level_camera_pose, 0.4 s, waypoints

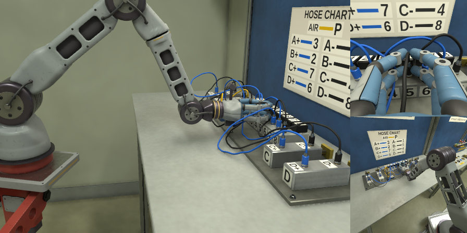R 299 303 985, 99 2 10, 10 -1 -99, 2, tips 19 -9 148, 18 10 147, -18 11 146, -18 -12 145. Base. Camera 402, 0 32 95, 100 0 0
R575576496599502510510499401002t500500500i500500500m500500500r500500500 B500500500

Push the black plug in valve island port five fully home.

R572575496600502509509499400017t500492499i500508500m500506501r500494502 B499500500
